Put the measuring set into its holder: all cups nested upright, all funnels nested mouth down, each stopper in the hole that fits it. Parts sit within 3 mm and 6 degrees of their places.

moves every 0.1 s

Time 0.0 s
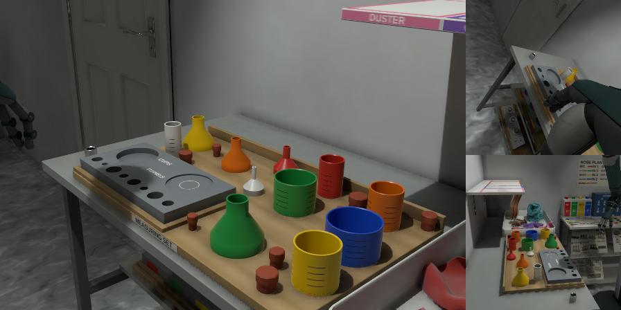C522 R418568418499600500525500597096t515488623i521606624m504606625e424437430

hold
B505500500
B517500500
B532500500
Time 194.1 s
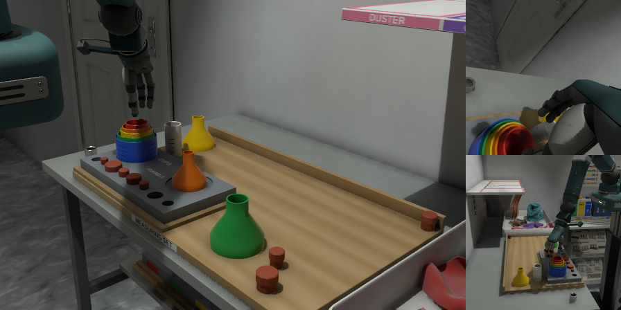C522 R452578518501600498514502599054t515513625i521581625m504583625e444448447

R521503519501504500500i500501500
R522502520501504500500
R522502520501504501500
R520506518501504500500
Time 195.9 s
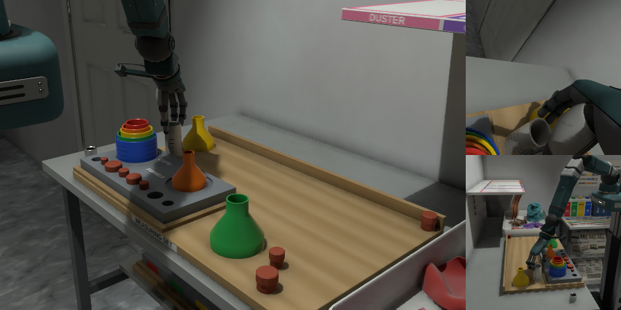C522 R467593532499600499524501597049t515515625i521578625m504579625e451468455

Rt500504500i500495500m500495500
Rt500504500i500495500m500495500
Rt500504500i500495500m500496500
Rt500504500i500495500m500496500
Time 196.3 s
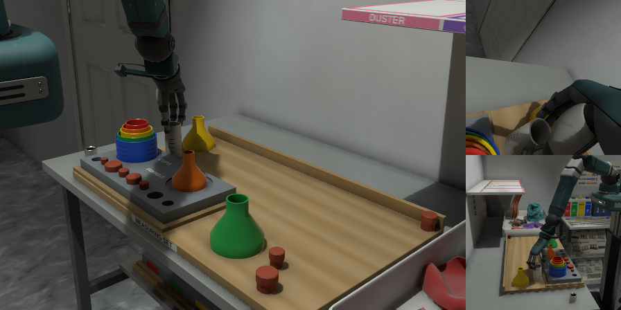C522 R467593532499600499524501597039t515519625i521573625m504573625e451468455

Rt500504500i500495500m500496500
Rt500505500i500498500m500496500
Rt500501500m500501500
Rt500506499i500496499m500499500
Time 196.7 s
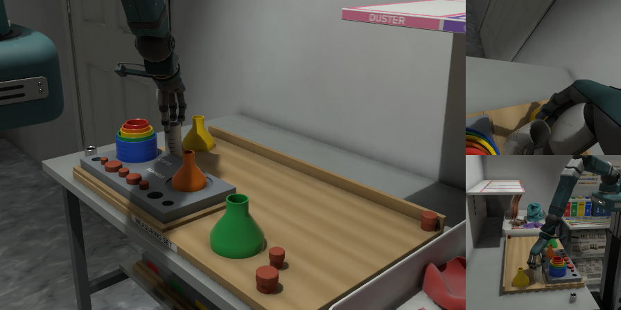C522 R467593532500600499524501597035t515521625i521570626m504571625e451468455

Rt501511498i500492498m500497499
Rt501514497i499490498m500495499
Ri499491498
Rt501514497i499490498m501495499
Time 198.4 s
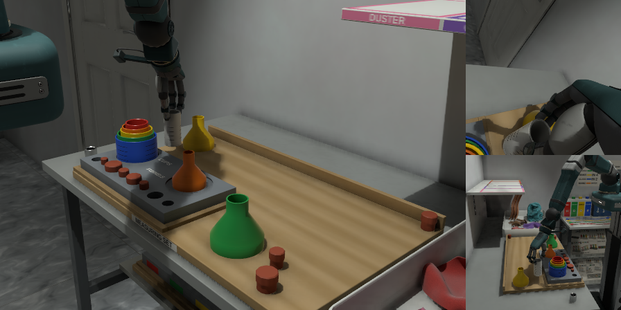C522 R467586532500600499524501597033t515522625i521569626m504571625e451460452

R500467499
R499467499
R498468498
R495471496
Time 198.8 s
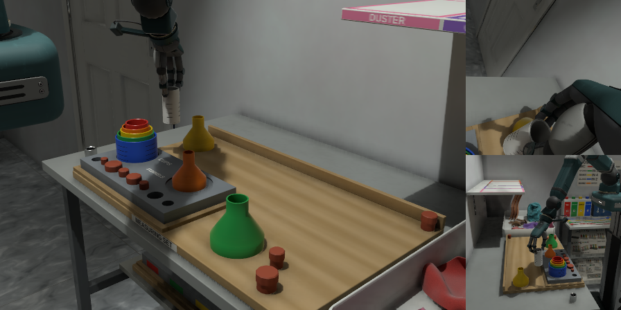C522 R467570531500600499524501597033t515522625i521569626m504571625e449450447

R489477489499499500500
R483485483499498500500
R479492480500497500500
R478497478500497500500
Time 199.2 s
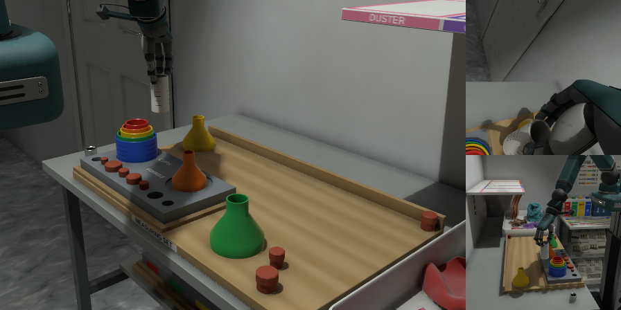C522 R460563525499600499521501598033t515522625i521569626m504571625e446441442

R478499479499497500500
R479499481499497500500
R482501483499497500500
R485503486500498500500
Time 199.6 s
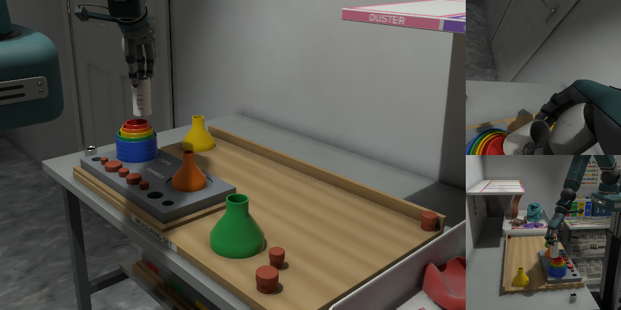C522 R452562516500600499516501599033t515522625i521569626m504571625e442436439

R490506492
R495507496
R498505499499500500500
hold
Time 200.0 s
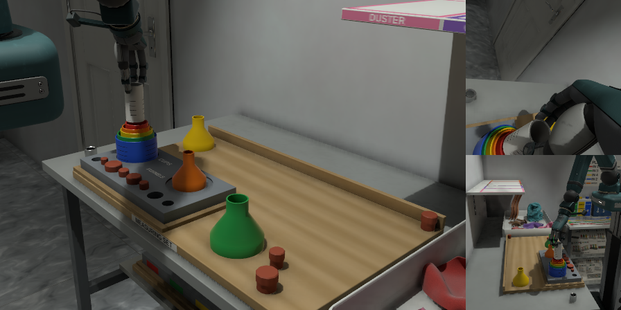C522 R449565514499600498515502599033t515522625i521569626m504571625e441437439

R500500500500500500500
hold
hold
R501500501
hold
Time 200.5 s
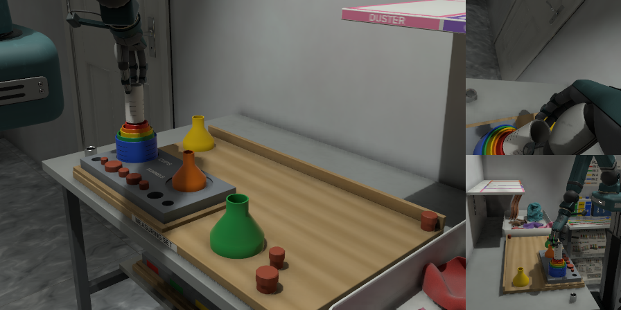C522 R449565514499600498515502599033t515522625i521569626m504571625e441437439

R501502500
R501503500500499499500
R501504500
R501505500
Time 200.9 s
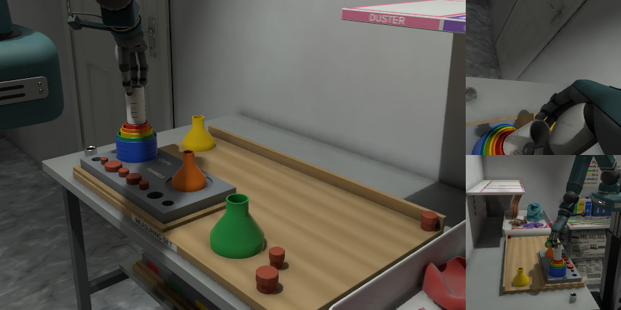C522 R449566514500600498514502599033t515522625i521569626m504571625e442438440

R501505499
R501505499
R500505499
R500505500
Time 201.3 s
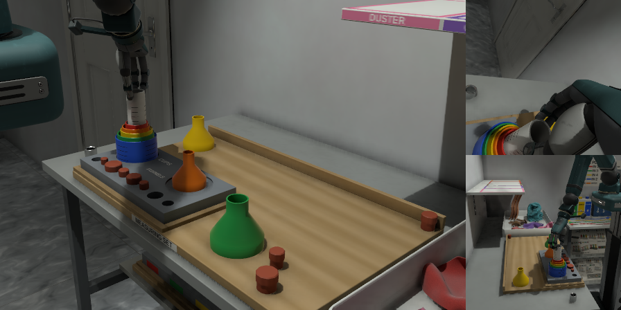C522 R450569514500600498514502599033t515522625i521569626m504571625e442440441

R500506500m500494498
R500506499
R500505499
R500505499
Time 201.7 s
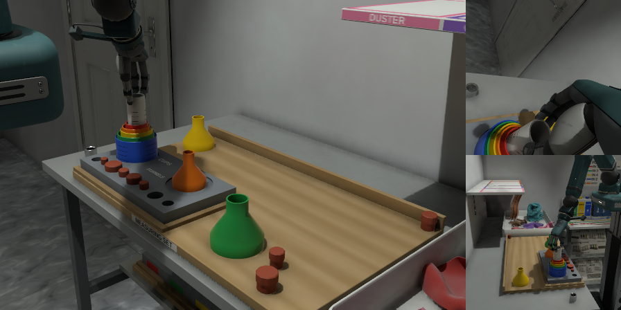C522 R450571514500600498514502599033t515522625i521569625m504570625e442441443

R500505500
R501505501
R501505501
R500505500
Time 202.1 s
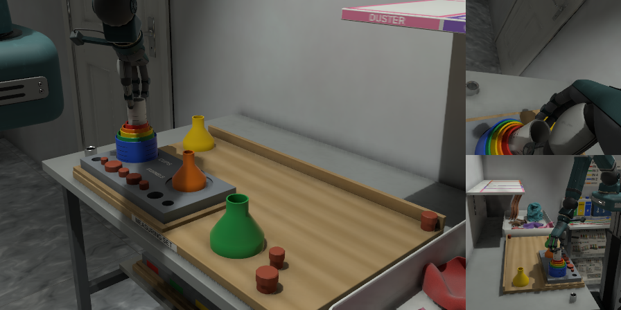C522 R450574514500600498514502599033t515522625i521569625m504570625e442443444

R500505500
R500505500
R501505500
R500505500
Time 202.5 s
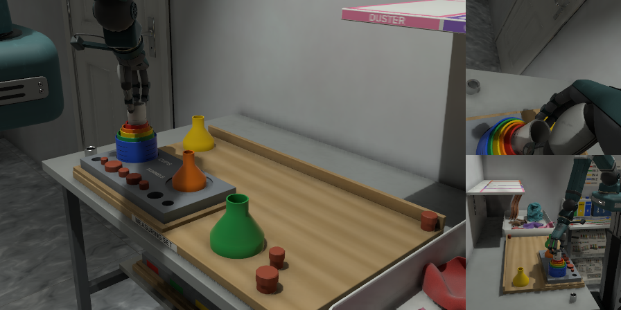C522 R450576514500600498514502599033t515522625i521569625m504570625e443445445

R499505499
R498506500
R498506500500499500500
R499505500
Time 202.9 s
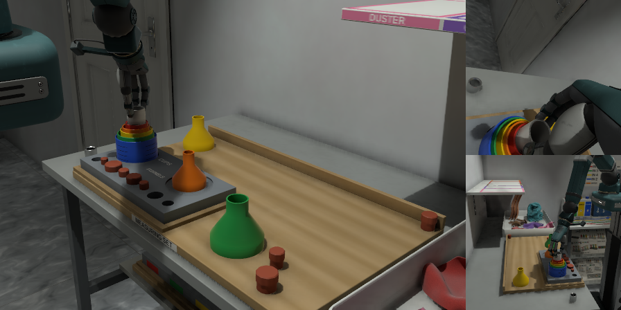C522 R449578514500600498514502599033t515522625i521569625m504570625e442447446

R499505500
R499505499
R499504499
R500503500
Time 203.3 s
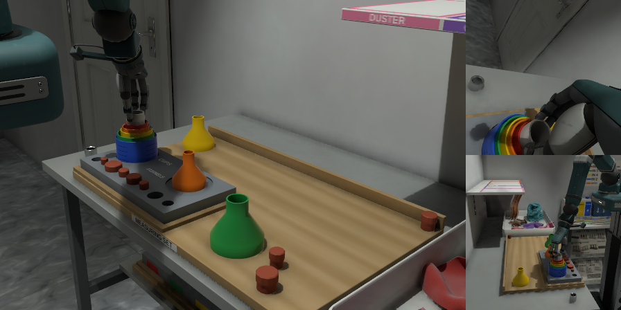C522 R449581514500600498514502599033t515522625i521569625m504570625e442448447

R500503500
R500503499
R499502499
R499502499
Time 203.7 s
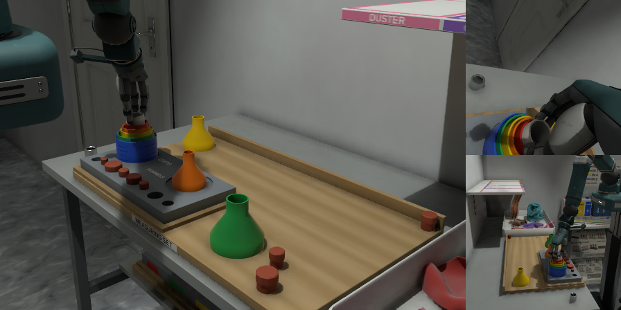C522 R449582514500600498514502599033t515522625i521569625m504570625e442449448

hold
hold
hold
R500499501
R500500502
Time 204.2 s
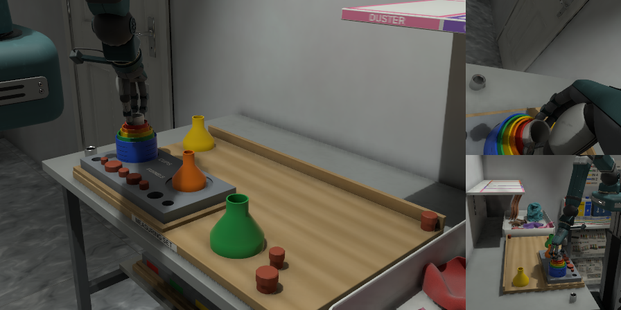C522 R449582514500600498513502599033t515522625i521569625m504570625e442449448

hold
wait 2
R500499500t500507499i500495499m500497499
Rt499500500i500499500m500499500
Rt500498500i500502500m500502500
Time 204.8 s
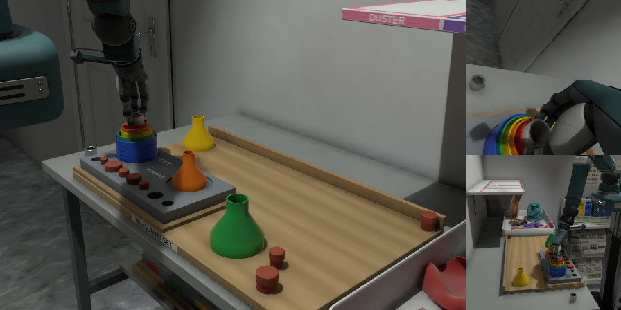C522 R448582514500600498513502599034t515521625i521569626m504570625e442450448

R501499500t500496500i500505500m500505500
Rt500494500i500509500m500508500
R500500500
Rt500498500i500504500
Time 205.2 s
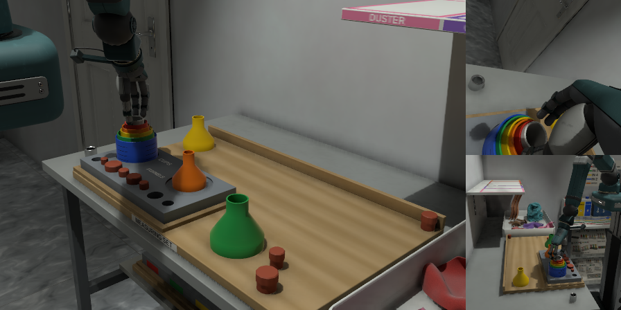C522 R449582514500600498513502599048t515515625i521577626m504578625e442450448

R500500500
hold
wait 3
R500498500
R499496500
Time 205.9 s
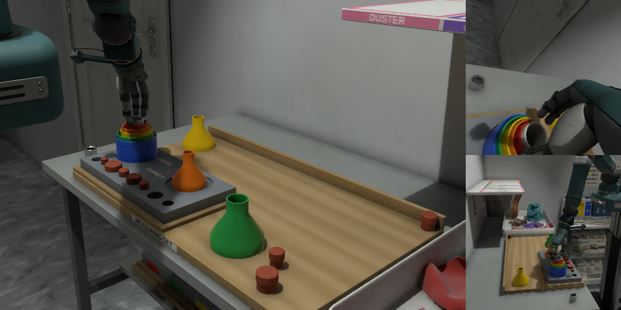C522 R449582515500600498513502599049t515515625i521578626m504579625e442449448

R499493500
R500490499
R500488500
R500488500
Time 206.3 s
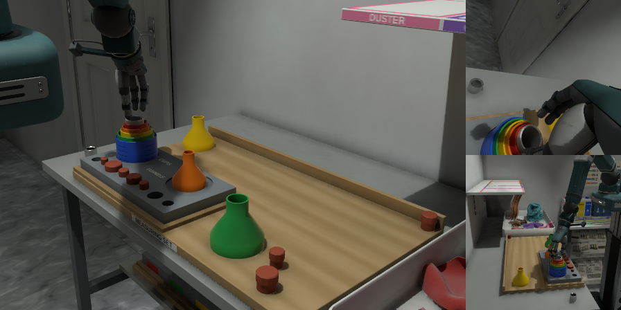C522 R448578514500600499513501599049t515515625i521578626m504579625e442446446

R500490500
R500493500
R500496500
hold
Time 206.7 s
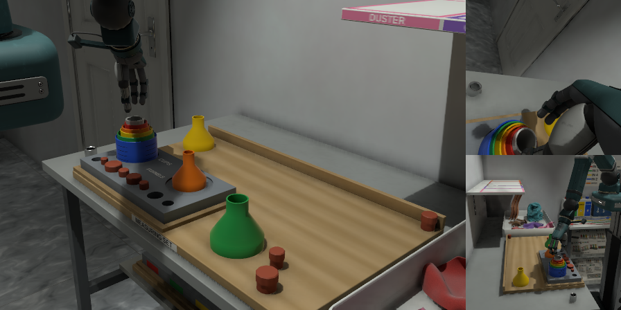C522 R448575514500600498513502599049t515515625i521578626m504579625e442444445

hold
hold
R502500495i500499500m500499500
R504500488500501500500
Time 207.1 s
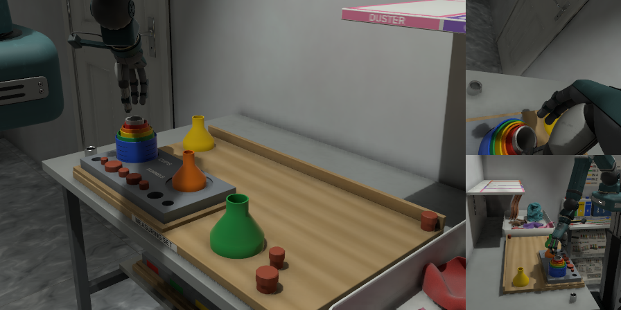C522 R449575514500600498513502599049t515515625i521578626m504579625e442444444

R507500482500502500500
R509501477500503500500
R511502471500503500500
R513502466500504500500
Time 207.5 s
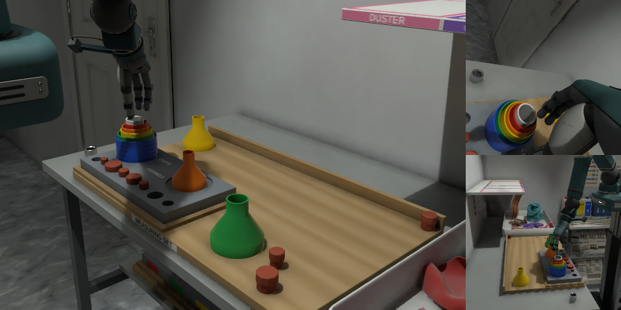C522 R452575504500600499517501598048t515515625i521578626m504578625e444441442

R514502464500505500500
R514503464500505500500
R514503464500505500500
R514503464500506500500
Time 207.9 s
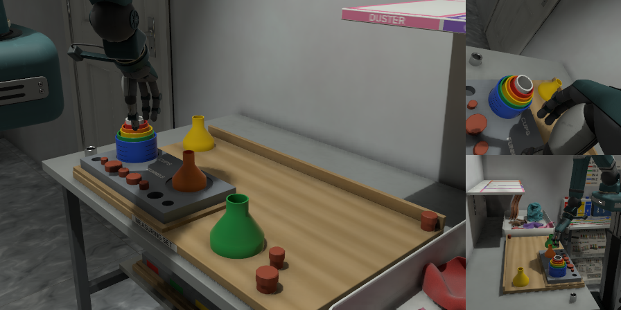C522 R459576487500600499526501597048t515515625i521578626m504578625e448438439

R515501465500506500500
R516500465500506500500
R517501466500507500500
R519503467500508500500
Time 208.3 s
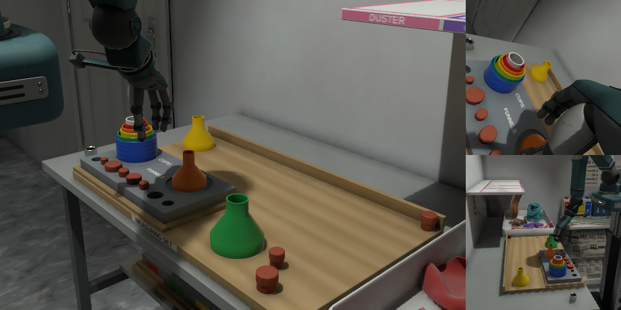C522 R465577474500600500534500594048t515515625i521578626m504578625e454436435

R520504467499509500500
R521504466499509500500
R522503465500510500500
R522503465500511500500
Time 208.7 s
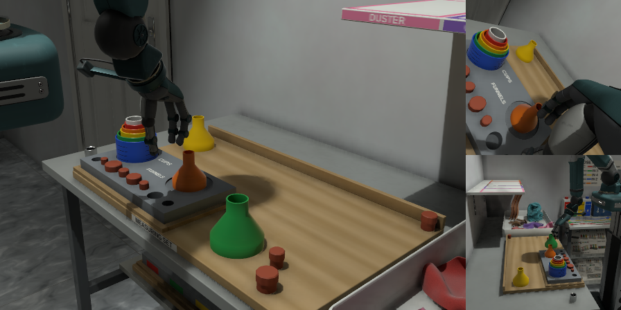C522 R474578457499600500549500587048t515515625i521578626m504578625e463437432

R522503467500511500500
R523503468500511499500
R524504469500511499500
R523506471500511500500
